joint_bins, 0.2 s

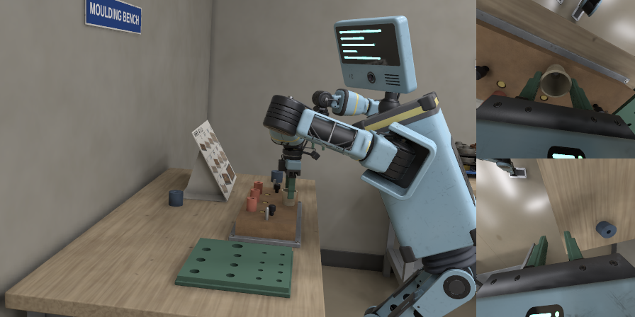R joints 151 73 -112 111 -77 97 116, 431 -402 171, -1 0 -100, 98 19 -1, 33. L joints 139 29 -111 120 -78 73 111, 400 98 84, 0 0 -100, -43 90 0, 54. Torso joints 406. Base. Camera -59 1699 519, 37 -91 -19, -92 -39 6

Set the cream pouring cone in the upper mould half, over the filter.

128 128 128 128 128 128 128 78 129 128 129 128 129 129 128 102 128 128 128 128
